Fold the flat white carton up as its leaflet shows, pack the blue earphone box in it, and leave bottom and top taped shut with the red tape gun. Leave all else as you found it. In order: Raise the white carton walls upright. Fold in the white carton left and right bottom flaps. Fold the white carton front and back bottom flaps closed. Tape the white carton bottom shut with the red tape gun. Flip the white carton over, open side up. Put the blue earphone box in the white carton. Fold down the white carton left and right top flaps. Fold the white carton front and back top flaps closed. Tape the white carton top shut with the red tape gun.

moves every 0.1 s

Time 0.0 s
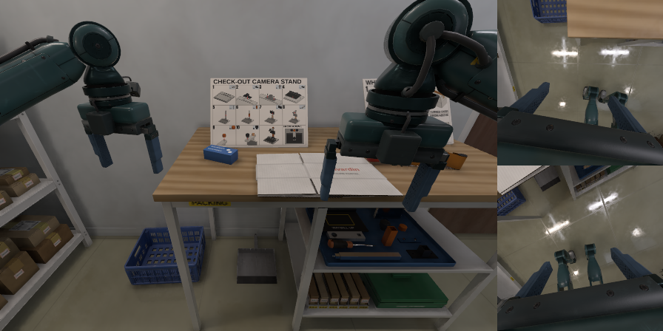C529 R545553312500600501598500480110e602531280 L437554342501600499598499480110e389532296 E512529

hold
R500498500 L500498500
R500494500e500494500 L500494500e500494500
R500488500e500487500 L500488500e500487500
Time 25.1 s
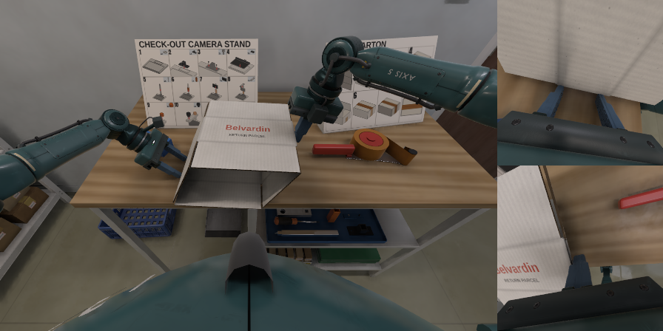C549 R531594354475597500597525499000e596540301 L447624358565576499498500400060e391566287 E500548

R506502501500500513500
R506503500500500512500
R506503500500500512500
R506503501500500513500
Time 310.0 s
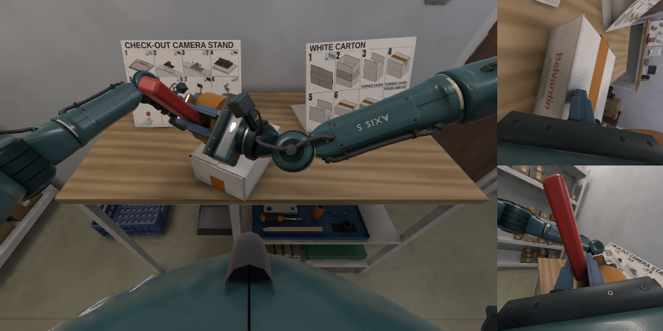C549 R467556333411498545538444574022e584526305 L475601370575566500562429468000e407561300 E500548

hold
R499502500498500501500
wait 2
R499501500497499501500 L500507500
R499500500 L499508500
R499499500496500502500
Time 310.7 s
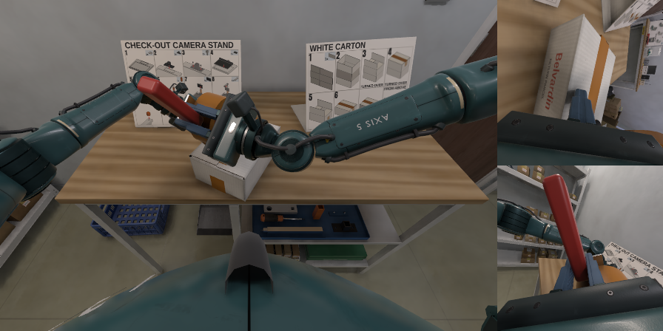C549 R467556333411499545538445574022e584526306 L475601370575566500562428468000e407562300 E500548

R499498500495500503500
R499498500495500503500
R499499499495499502500
R497500496
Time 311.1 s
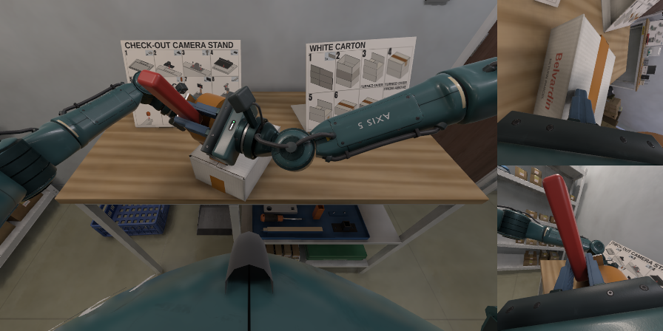C549 R467555333411499545540450577022e585526305 L475601370576566500562428468000e407562300 E500548

R495501492499500501500
R494501491
R495501493
hold
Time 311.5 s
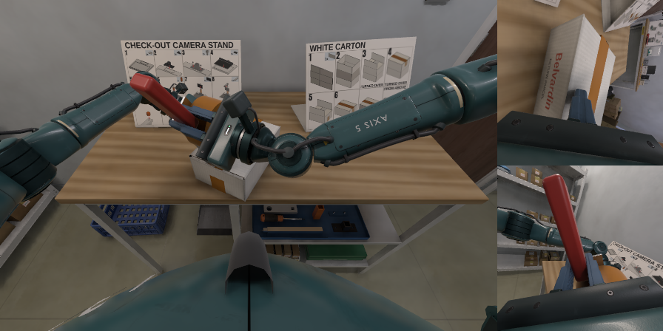C549 R466555329411499546540449576022e583526306 L475601370576565500562428468000e407562300 E500548

R498501498
hold
hold
R497502497500499500500
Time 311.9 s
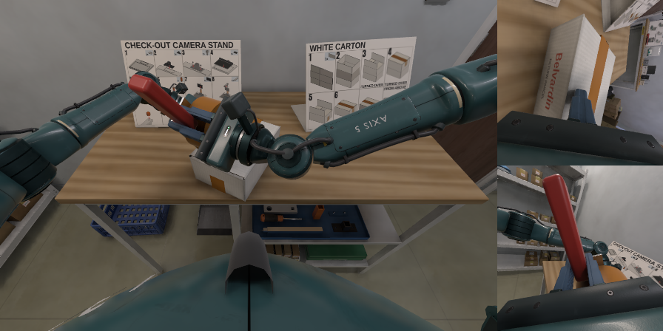C549 R465555329411499546540449576022e582526306 L475601370576565500562428468000e407562300 E500548

R496502493501499499500e493496501
R493503488503500498500
R490503484505500498500
R490504483506499497500
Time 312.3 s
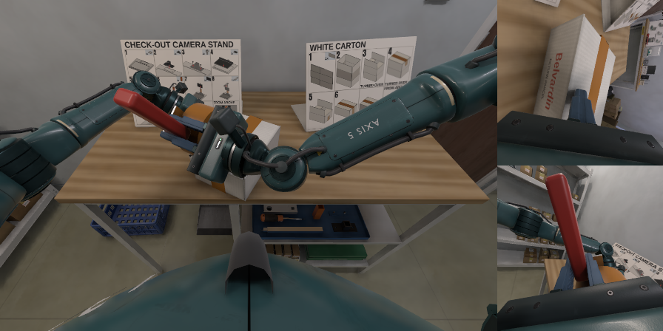C549 R462557323411499545538443573022e578524307 L475601370576565499562428468000e407562300 E500548

R491503485509500496500
R492505487509500496500e482495504
R492506488509499496500
R493507489509500496500
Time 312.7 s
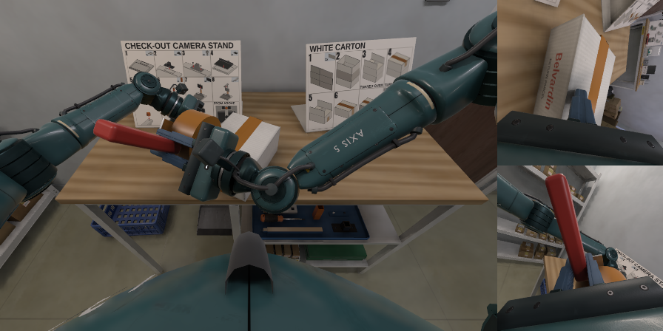C549 R459560317411499545534432565022e571523309 L475601370576565499562428468000e407562300 E500548

R494509490508500496500
R495510491508500496500e484500502
R495510492508500496500
R495510491508500496500
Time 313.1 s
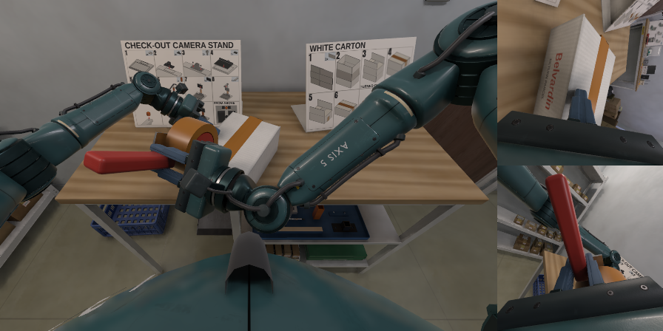C549 R457563312411499545530424558022e564524310 L475601370576565499562428468000e407562300 E500548

R495511492509500496500
R495512492508500495500
R495512493508500495500e484502501
R496511494508500496500
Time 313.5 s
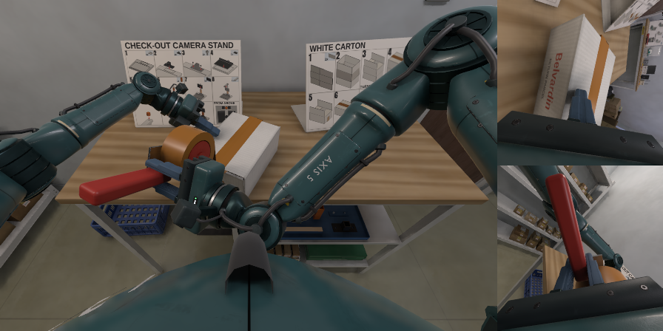C549 R454569308411499545524415547022e557526311 L475601370576565499562428468000e407562300 E500548

R496512495508500496500
R496513495508500496500e484505500
R496515495508500496500
R497515496508500496500
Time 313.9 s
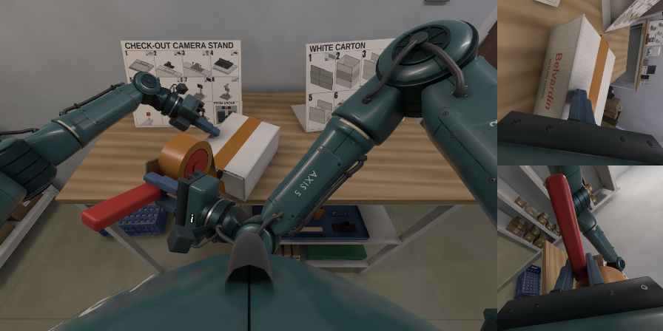C549 R453575305411499545519409537022e551529311 L475601370576565499562428468000e407562300 E500548

R499515499509500495500
R500515501509500495500e495510500
R501515503509501496500e502517502
R502517503507501497500e506523502
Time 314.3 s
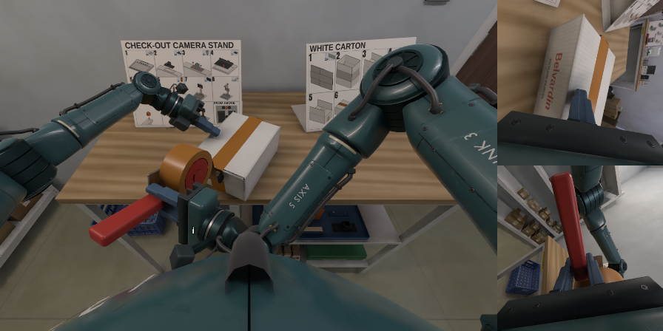C549 R452582304411499545515405527023e549535311 L475602370576565500562428468000e407562300 E500548

R502519503505501497500e508526501 Le500502500
R501516502
R500510503e506515500
hold
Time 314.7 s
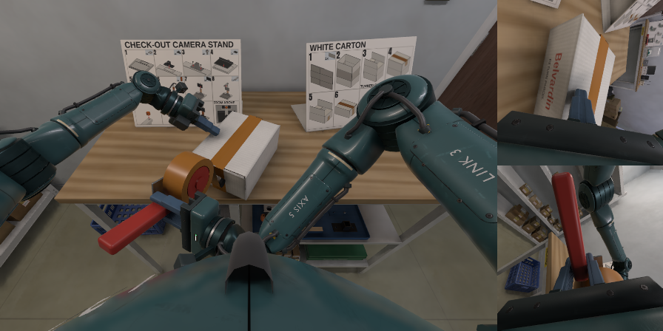C549 R452587304411499545514404526023e551544312 L475601371576565500562428468000e407561300 E500548

R501501503
hold
hold
R502503504501500500500
R502505505500500500500e508510499
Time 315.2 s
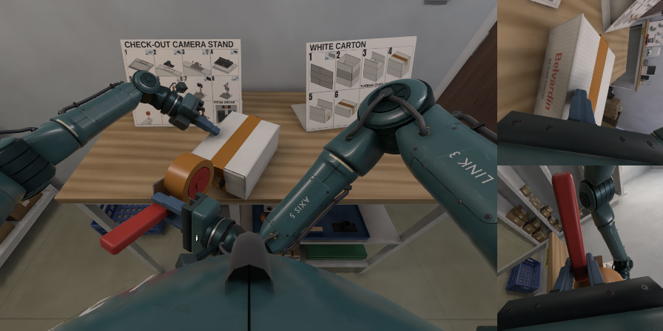C549 R452588304410499544514405527023e552545312 L475601371576565500562428468000e407561300 E500548

R503501507497501501500
R504496508495501503500e515507499
R504491508494500503500
R505488508493500503500
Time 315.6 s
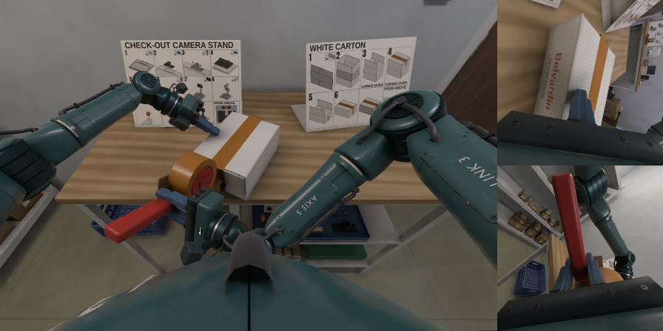C549 R454587307410500544518409536023e558549311 L475601370576565500562428468000e407562300 E500548

R504486508493500504500
R504486508494500504500
R504486509494500504500
R504488509493500504500e511492500
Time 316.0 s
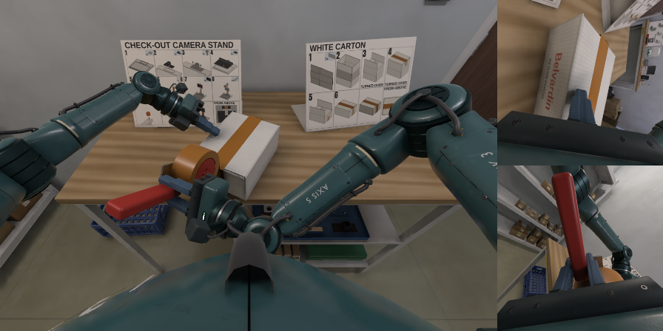C549 R456581311411499545524415547023e564546311 L475601371576565500562428468000e407561300 E500548

R504489510492500504500
R504490510492500504500
R505490511493500504500
R506491511493500504500
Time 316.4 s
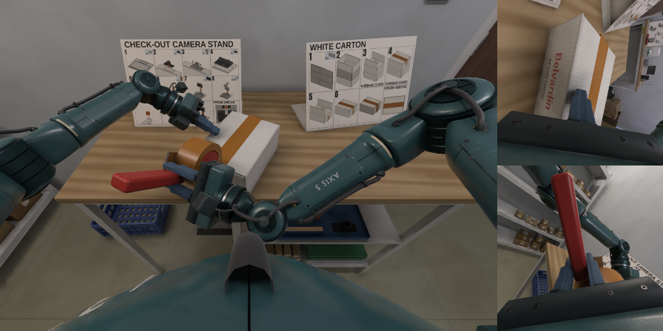C549 R458577315411499545529423557023e569544310 L475601370576565500562428468000e407561300 E500548

R505491511493500504500e512496498
R505492510493500504500
R505492510493500504500
R505493510493500504500
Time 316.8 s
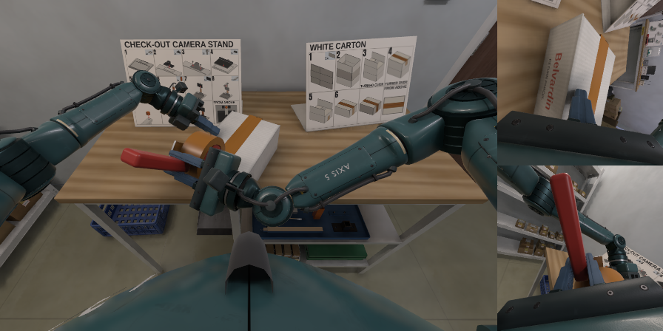C549 R460573319410499545534433566023e575543309 L475601370576565500562428468000e407561300 E500548

R503495507496500502500
R502497504498500501500e502497499
R501498502
hold
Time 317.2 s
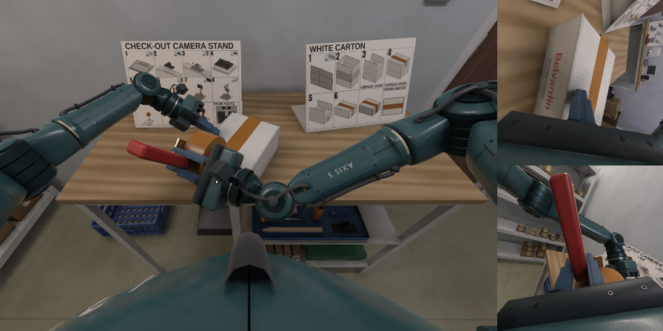C549 R461574321410499545535437569023e577544309 L475602371576565500562428468000e407562300 E500548

R500500501
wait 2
R499497499500500500500
R498495496
R496494493500500501500
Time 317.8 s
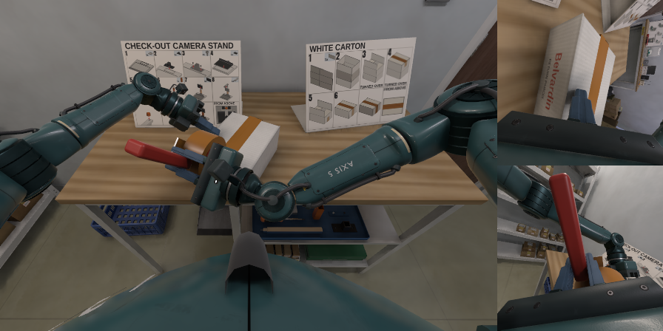C549 R461572320411499545535438570023e577543309 L475602370576565500562428468000e407562300 E500548

R495493492499500501500
R496493493
R497494495499500500500
R498497497
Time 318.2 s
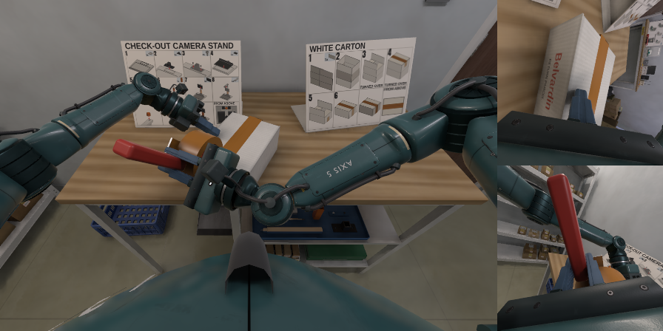C549 R459570317411499545536440571022e575542309 L475602370576565500562428468000e407562300 E500548

hold
hold
R500499501501500500500
hold
R501494500e500494500 L499505498
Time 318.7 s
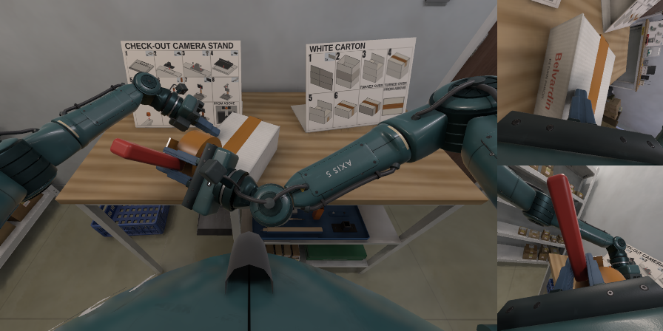C549 R459569317411499545537440571022e575543309 L475602370576565500562428468000e407562300 E500548

R503486500500500500500 L498501498
R506474500499500501500 L496495497
R509466500498500501500e512472495 L494488496
R513465500499500501500 L494483496
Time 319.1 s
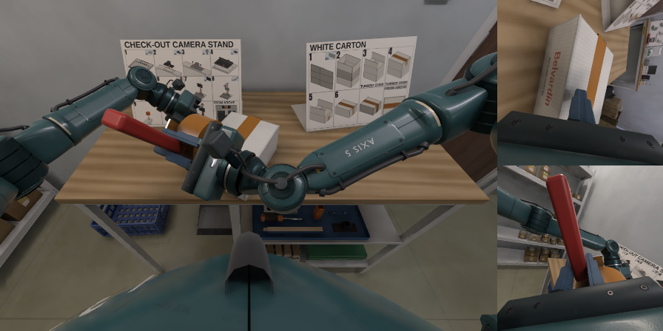C549 R462557316411499545537442573022e578533308 L473597369575566499563429468000e405560299 E500548

R517470500499500502500e521476490 L494483496
R522475503497500502500 L493485496
R525480505497499502500 L492487495
R530483508497500502500 L490488494
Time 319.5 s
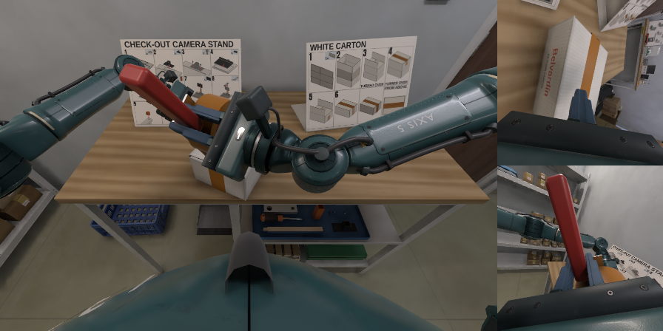C549 R472547318411499545539448576022e591525302 L470591367575566499563429468000e401558297 E500548

R534485510497500502500e540497475 L490488494
R537487513496500502500 L489488494
R537489515496500502500 L489488493
R534493517497500501500 L488489492
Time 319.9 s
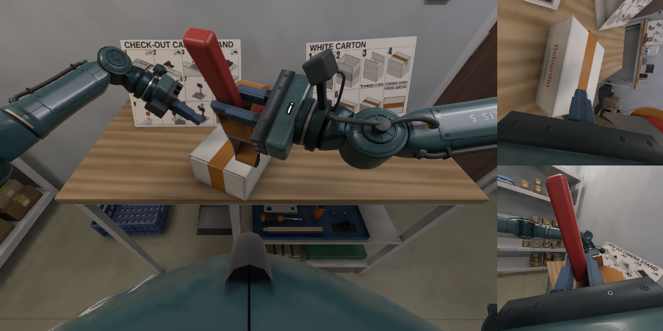C549 R489542324411499545540454579022e609527290 L465586364575566499563429468000e396556295 E500548

R531498519497501499500 L487489492
R529502521496501497500 L486490491
R528504523495502495500 L484491490
R527505526495502493500 L483493490
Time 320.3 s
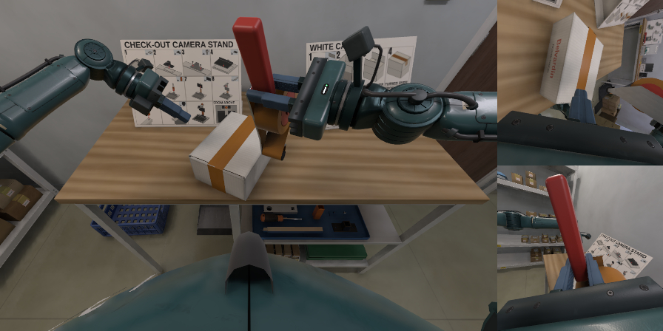C549 R501543334412508546539458582022e618528279 L458581360575566500563429468000e391554291 E500548

R525506529496502492500 L483494490
R524507530496502493500 L483494490
R524508530496502493500 L482495489
R524509529496502493500 L482496488e487495487
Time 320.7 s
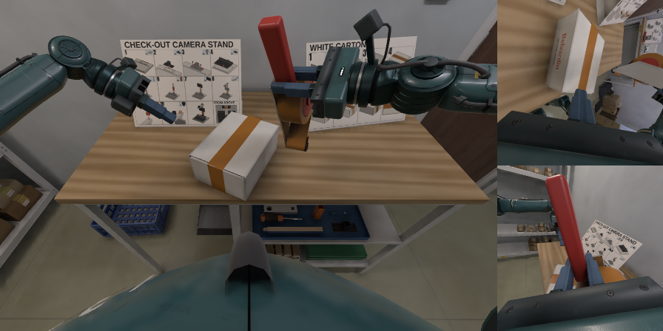C549 R512547347414521547537460584022e619523276 L450579355575566499563429468000e385553286 E500548

R524509530495502493500 L482496489
R524510530495502493500e495493504 L487497492
R524512529496502492500 L492499495
R526512526496502492500 L496499498
